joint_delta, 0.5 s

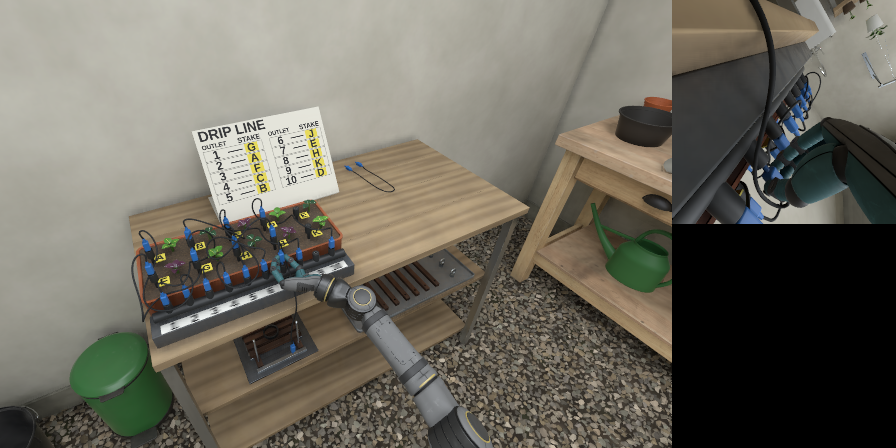R joints 27 113 130 55 -47 30 -174, 769 86 934, 97 11 20, -12 99 4, 8, tips 11 27 105, 17 47 105, 3 48 105. Torso joints 406. Base. Camera 153 214 1544, 71 -31 -63, -40 -92 0

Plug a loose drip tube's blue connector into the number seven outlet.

R488520533501459511508492t502517494i500489496m500494497 T501 B500500500
